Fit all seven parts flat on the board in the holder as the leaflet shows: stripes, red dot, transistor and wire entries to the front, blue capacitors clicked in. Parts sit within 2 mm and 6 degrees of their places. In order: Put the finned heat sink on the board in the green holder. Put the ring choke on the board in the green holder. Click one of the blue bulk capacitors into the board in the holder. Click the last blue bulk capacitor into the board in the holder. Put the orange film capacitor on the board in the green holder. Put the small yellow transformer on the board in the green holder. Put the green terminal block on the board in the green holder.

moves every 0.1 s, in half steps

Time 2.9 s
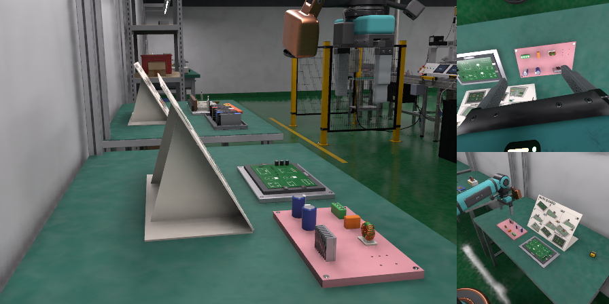C513 R555518439500600500526500403110

R503498501500500500460
R497510492500500500460
R489532476500502500466
R476560456500504500500
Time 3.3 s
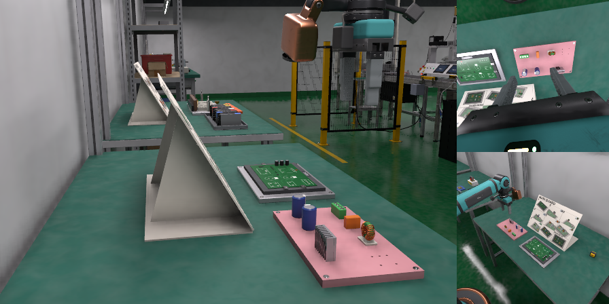C513 R554521436500600500525500403068

R466584438500506500500
R458596427500508500500
R453600419498508501500
R451604415498508501500
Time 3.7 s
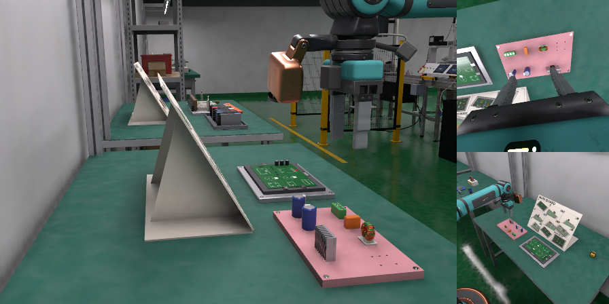C513 R546537424500600500521500402068

R451606415498508501500
R456604419500508500500
R459600424500508500500
R468586437498506501500
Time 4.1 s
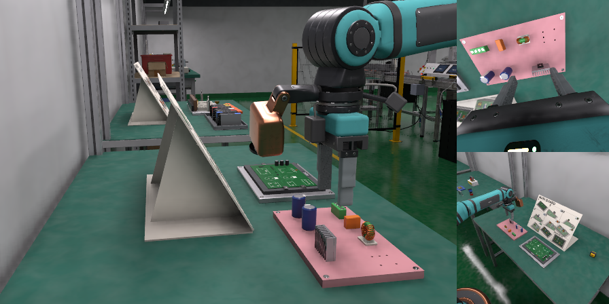C513 R539555411501600501517501401068

R474570455498506501500
R487544473
R495522489
hold
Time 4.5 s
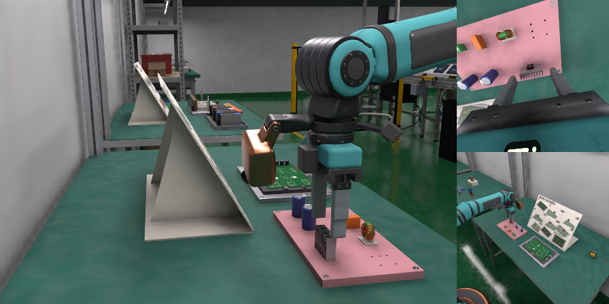C513 R536563406500600500515500401068

hold
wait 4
R502494503
hold
hold
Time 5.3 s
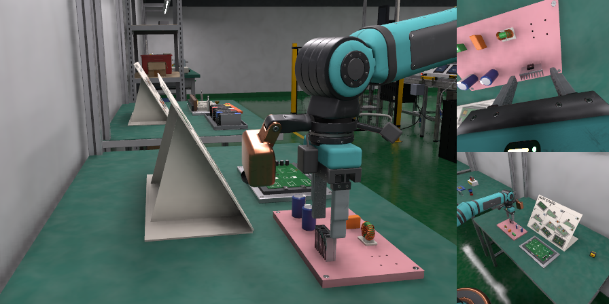C513 R536563406500600500515500401068

hold
R501500502
R499516503
R499532506
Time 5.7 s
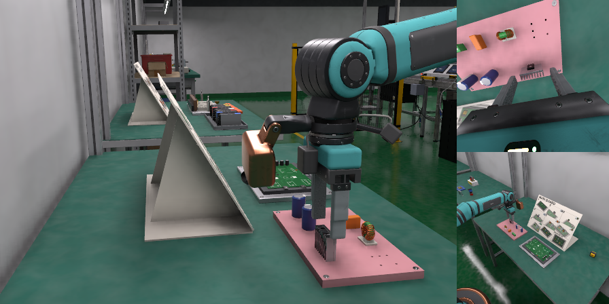C513 R536564406500600500515500401068

R498542508
R500538507
R501524504
hold
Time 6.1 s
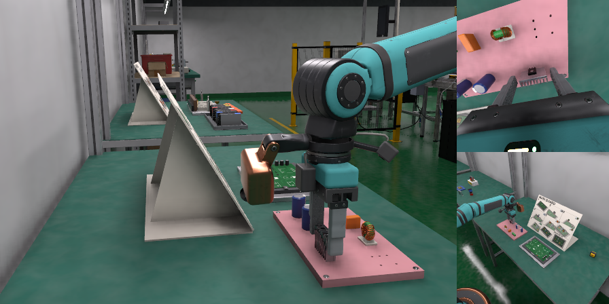C513 R536570407500600500515500401068

R501500502
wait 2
R501496502500500500460
R501496502500500500460
R501496502500500500460
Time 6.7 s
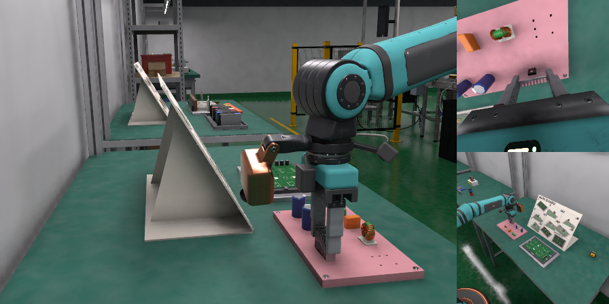C513 R536570407500600500515500401049

R501498502500500500490
R501484502500500500490
R501462504500500500490
R499434524
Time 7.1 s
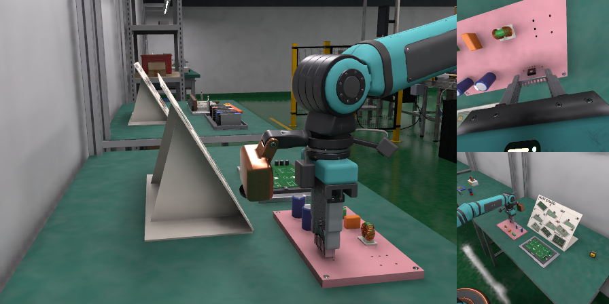C513 R535567407500600500515500401049

R496414558
R490416596
R484432624
R482456642
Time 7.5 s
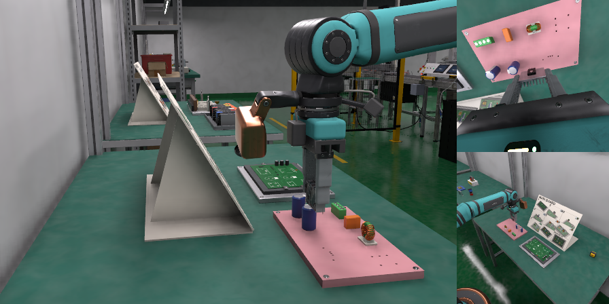C513 R533555422500600500515500401049

R480474653
R480486658
R480494658
R479500656
